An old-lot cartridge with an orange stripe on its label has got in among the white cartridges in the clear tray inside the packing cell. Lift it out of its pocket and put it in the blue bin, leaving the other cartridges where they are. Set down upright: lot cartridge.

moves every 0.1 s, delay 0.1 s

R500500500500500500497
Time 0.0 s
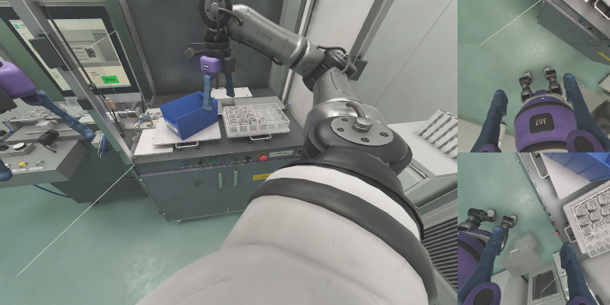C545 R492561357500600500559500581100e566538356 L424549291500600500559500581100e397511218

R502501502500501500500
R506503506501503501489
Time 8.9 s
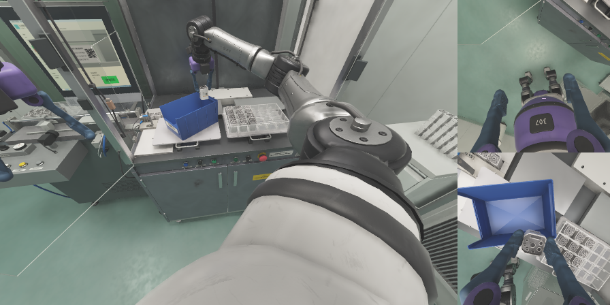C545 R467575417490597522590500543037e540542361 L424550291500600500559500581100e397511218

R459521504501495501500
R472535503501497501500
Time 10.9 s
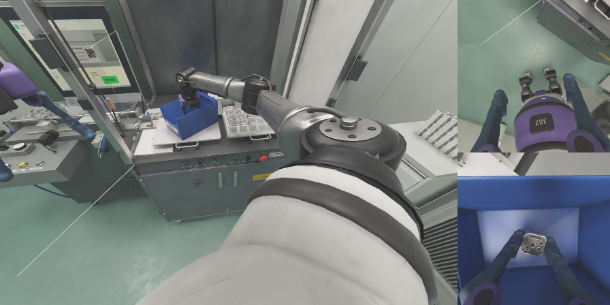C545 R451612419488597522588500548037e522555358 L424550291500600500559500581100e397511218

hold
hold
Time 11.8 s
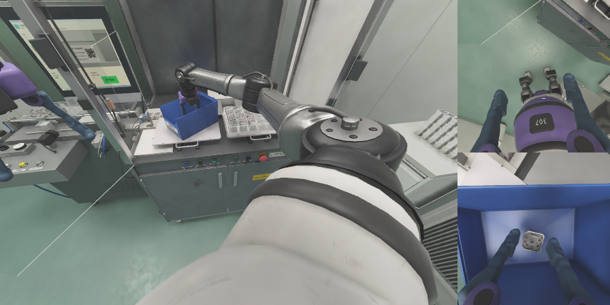C545 R452607419488597523588500548050e523554358 L424550291500600500559500581100e397511218

R499450500
R501448498500500500505
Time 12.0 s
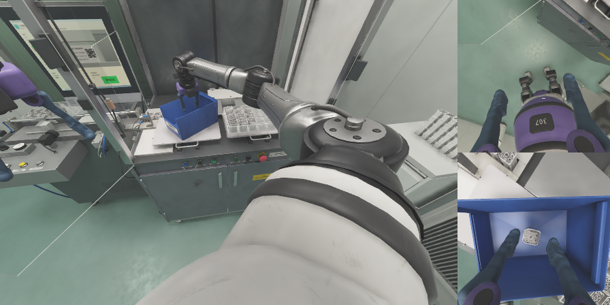C545 R451596419487597523588500548050e523550359 L424550291500600500559500581100e396511218

R505449492
R509455484499500500513
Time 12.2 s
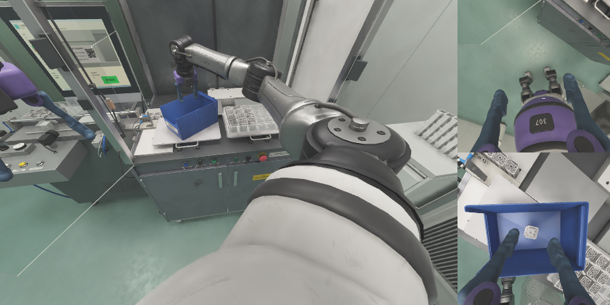C545 R452585418487597523588500548055e523546359 L424550291500600500559500581100e397511218

R514465476
R515476474500500499505
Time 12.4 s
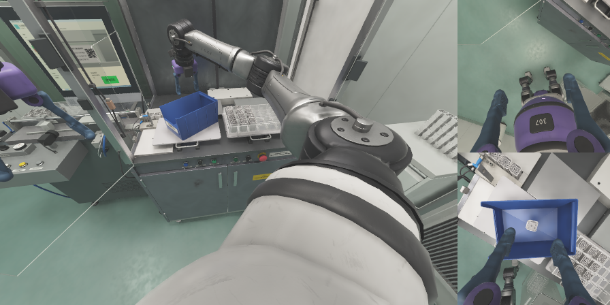C545 R454575414487597522588501548066e526542360 L424550291500600500559500581100e397511218

R512485480
R507492488
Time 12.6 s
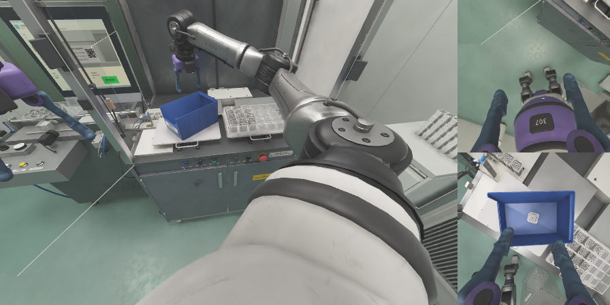C545 R457570408488597523588500548070e532541361 L424550291500600500559500581100e396511218

R503498495
hold
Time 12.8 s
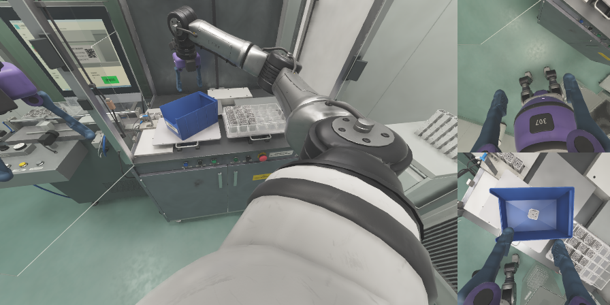C545 R459569406488597523588500548070e534540361 L424550291500600500559500581100e397511218

hold
hold
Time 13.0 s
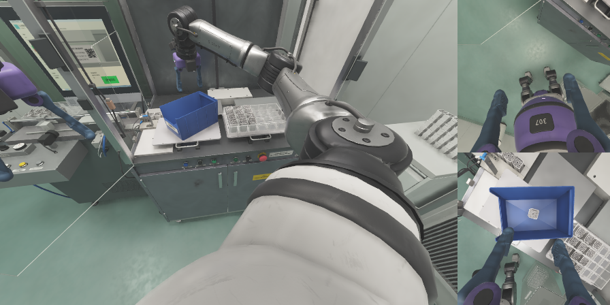C545 R459569406488597523588500548070e535540361 L424550291500600500559500581100e397511218

hold
hold
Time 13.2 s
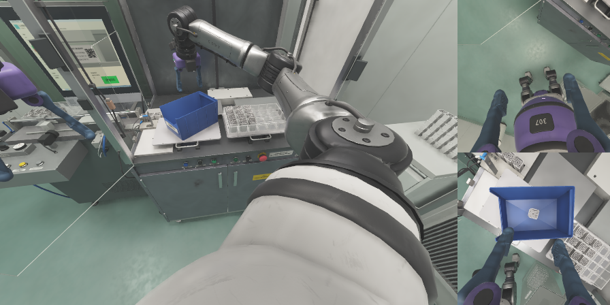C545 R459569406488597522588500548070e535540361 L424550291500600500559500581100e397511218

hold
hold
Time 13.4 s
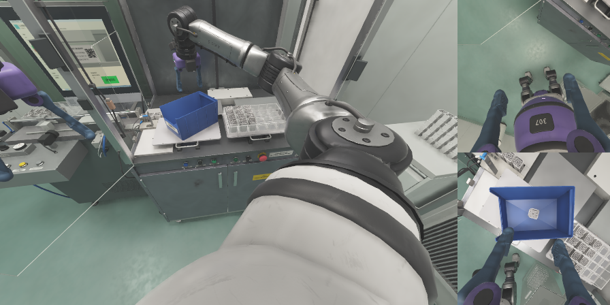C545 R459569406488597522588500548070e535540361 L424550291500600500559500581100e397511218

hold
hold
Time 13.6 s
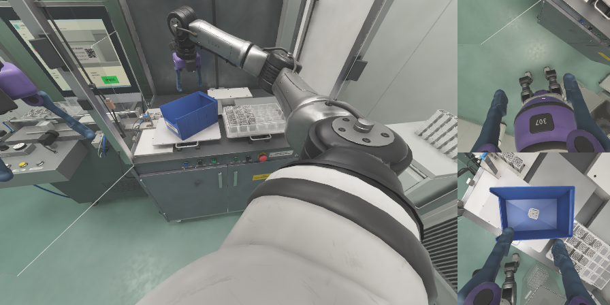C545 R459569406488597522588500548070e535540361 L424550291500600500559500581100e397511218

done
